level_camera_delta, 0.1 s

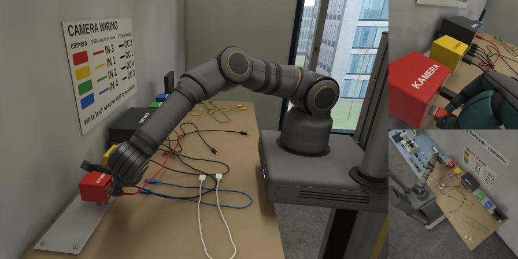R -195 427 566, -40 91 10, 16 -3 99, 2, tips 15 29 104, 13 50 106, 6 37 53. Base. Camera 495, 0 41 91, 100 -1 0

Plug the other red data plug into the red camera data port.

R499499499504500498498t501507498i501492498m500500500
